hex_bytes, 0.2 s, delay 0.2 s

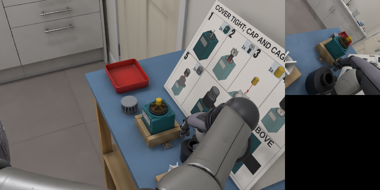R 124 598 511, 0 100 1, -46 0 89, 67, tips 13 0 104, 20 80 106, 5 79 106, -8 36 47. Base. Camera 649, 0 65 76, 100 0 0

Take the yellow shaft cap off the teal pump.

80A80B6B58087FEA9A0008008008008008008008017F280D8007FA813800800800
